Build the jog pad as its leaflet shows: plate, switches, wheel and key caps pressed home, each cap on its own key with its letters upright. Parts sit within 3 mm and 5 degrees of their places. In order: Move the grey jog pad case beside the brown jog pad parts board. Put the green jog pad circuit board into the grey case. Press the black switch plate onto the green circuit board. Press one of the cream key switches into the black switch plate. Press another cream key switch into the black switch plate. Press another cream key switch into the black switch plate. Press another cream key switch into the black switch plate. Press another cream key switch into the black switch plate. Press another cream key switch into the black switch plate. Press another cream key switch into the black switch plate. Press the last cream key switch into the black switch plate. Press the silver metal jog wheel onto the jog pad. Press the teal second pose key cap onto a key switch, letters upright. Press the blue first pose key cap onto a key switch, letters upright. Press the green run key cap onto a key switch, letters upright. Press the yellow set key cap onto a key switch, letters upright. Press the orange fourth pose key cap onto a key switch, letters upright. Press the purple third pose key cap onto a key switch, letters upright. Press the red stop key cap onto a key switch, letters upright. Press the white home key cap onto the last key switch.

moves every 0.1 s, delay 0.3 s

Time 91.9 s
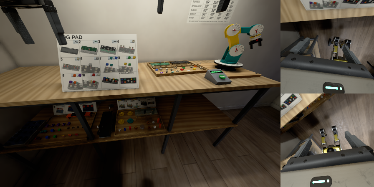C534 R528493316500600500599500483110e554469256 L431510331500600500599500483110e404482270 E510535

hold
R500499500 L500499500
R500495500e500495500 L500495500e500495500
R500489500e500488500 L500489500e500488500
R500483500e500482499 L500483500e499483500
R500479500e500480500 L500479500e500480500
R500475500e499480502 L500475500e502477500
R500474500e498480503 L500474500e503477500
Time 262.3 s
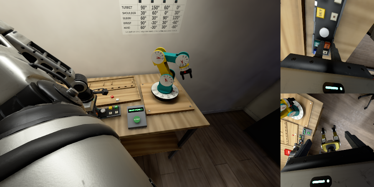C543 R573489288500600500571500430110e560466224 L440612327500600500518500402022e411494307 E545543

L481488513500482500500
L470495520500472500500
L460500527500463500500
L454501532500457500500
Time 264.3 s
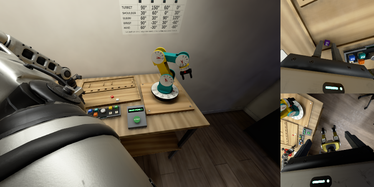C543 R573489288500600500571500430110e560466224 L409614349500600501594500466028e407500306 E545543

hold
hold
L500500500500500500481
hold
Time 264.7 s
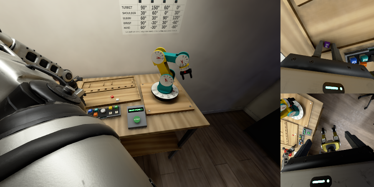C543 R573489288500600500571500430110e560466224 L409617349500600501594500466028e407502308 E545543

hold
hold
hold
hold
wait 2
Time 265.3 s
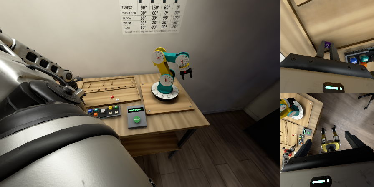C543 R573489288500600500571500430110e560466224 L409617349500600500594500466017e407502308 E545543

L500493500
L500485499500501500500
L503475496500505500500
L508471492500510500500
L517477484500521500500
L525488474499532500500
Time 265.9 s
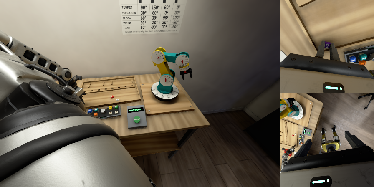C543 R573489288500600500571500430110e560466224 L409613348500600501594500465017e407499304 E545543

L532495468499541500500
L534499465500545500500e506486492
L533500467500542499500e507488496
L528501472499536499500e506492499
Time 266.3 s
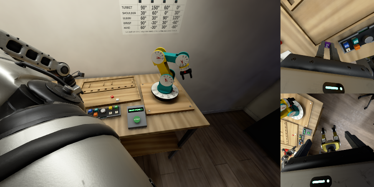C543 R573489288500600500571500430110e560466224 L417605340500600500575500434017e408491297 E545543

L519506481499525500500e504499505
L511511489500514500500
L505513495
L501512498
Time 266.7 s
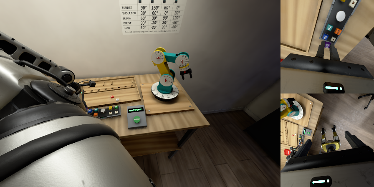C543 R573489288500600500571500430110e560466224 L429605328500600500531500405017e410488296 E545543

L500507500500500500500
hold
L500500500
hold
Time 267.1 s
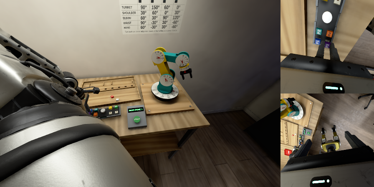C543 R573489288500600500571500430110e560466224 L432610325500600500519500402017e410490301 E545543

hold
L499502500500501500500
L499504500
L499504500
L500504500
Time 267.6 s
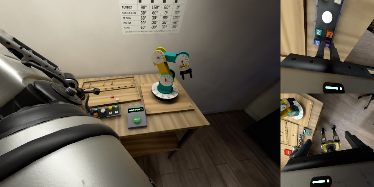C543 R573489288500600500571500430110e560466224 L432610325500600500518500402017e410490301 E545543

L500504500
L500505500
L500505500
L500507500
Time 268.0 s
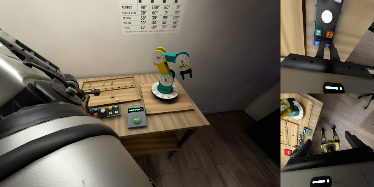C543 R573489288500600500571500430110e560466224 L432612325500600500518500402017e410492302 E545543

L500510500
L500511500
hold
hold
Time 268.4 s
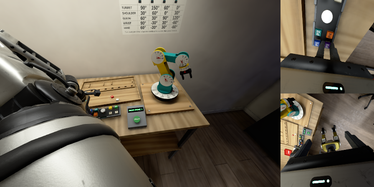C543 R573489288500600500571500430110e560466225 L431612326500600501518501402017e410492303 E545543

L500504500
L500499500
L500498500
L500498500
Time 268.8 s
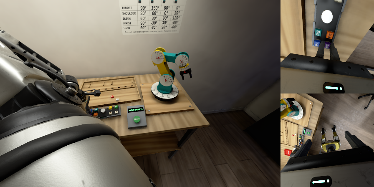C543 R573489288500600500571500430110e560466225 L431612325500600501518501402018e410492303 E545543

hold
L500498500
L500500500
hold
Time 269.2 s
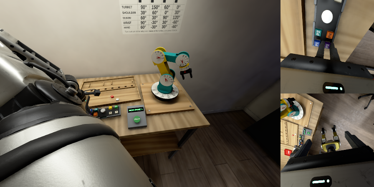C543 R573489288500600500571500430110e560466224 L432612325500600500518500402017e410492303 E545543

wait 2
L500500500500500500510
L500500500500500500505
L500499500
L500494500
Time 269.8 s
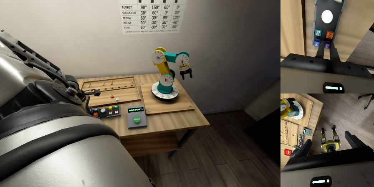C543 R573489288500600500571500430110e560466224 L432612325500600500518500402017e410492303 E545543

L500488500
L502484503500502500500
L504482506500506500506
L508487515500513500500
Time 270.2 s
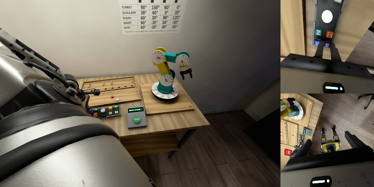C543 R573489288500600500571500430110e560466224 L432611325500600500518500402022e410491302 E545543

L514494526500520500500
L520500538500529500500
L525501547500537500500
L528500552500541500500
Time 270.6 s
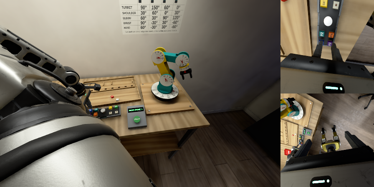C543 R573489288500600500571500430110e560466225 L435604332500600500500500400028e411489300 E545543

L528500554500542500500
L525503549500538500500
L522507541500532500500
L515510529501524500500
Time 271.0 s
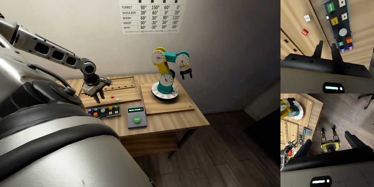C543 R573489288500600500571500430110e560466224 L445604350500600500452500412028e409499308 E545543

L509510518501515500500
L504506509501507500500
hold
hold
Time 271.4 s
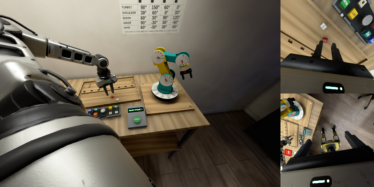C543 R573489288500600500571500430110e560466224 L453607365500600499420500440028e410515319 E545543

L500500499500500500500
Re500492496
L500504500
L500510500
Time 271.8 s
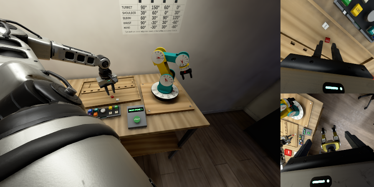C543 R573489288500600500571500430110e560466224 L453608367500600500418500443028e411517321 E545543

L500514499
L500515500500501500500
L500513500
L500511500
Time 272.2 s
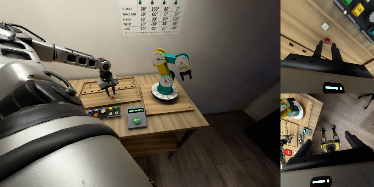C543 R573490288500600500571500430110e560466223 L453613367500600500418500443028e411520322 E545543

L500507500
L500504500
L500502500
hold
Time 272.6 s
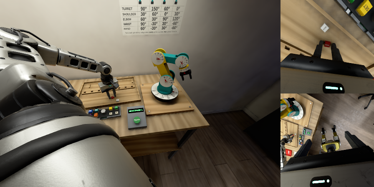C543 R573490288500600500571500430110e560466223 L453618367500600500417500444028e412523323 E545543

hold
L500500500500500500481
hold
hold
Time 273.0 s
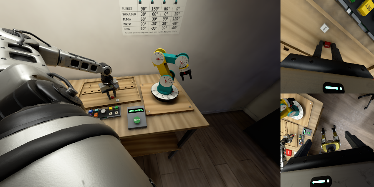C543 R573490288500600500571500430110e560466223 L453619367500600500418500443028e412523323 E545543

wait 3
L500493500
L501485499500499500500
L501476498500496500500
L502471496500490500500
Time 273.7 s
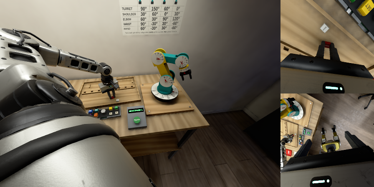C543 R573490288500600500571500430110e560466223 L453618367500600500418500443017e412523323 E545543

L504477491500480500500
L506487486500469500500
L507495483499461500500
L508499481499456500500
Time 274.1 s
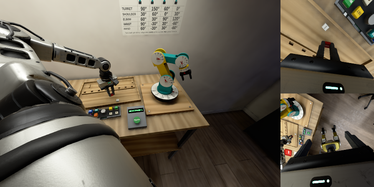C543 R573490288500600500571500430110e560466223 L454610366500600500422500438017e411518321 E545543

L508500480500453500500
L508500479500453500500
L508500479500453500500
L509500480500453500500
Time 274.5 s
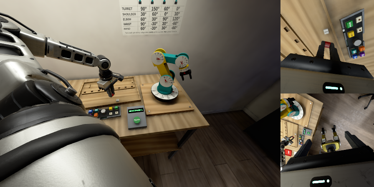C543 R573490288500600500571500430110e560466223 L457606358500600500473500404017e410512319 E545543

L509500480499453500500
L509500480499453500500
L509500479500453500500
L508500479500453500500
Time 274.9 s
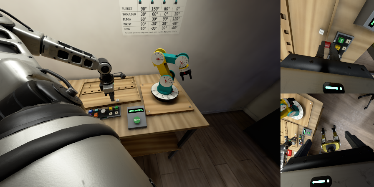C543 R573490288500600500571500430110e560466223 L461606349500600500540500408017e411510318 E545543

L508500480500453500500
L508501480500454500500
L508501482500458500500
L507501484500464499500
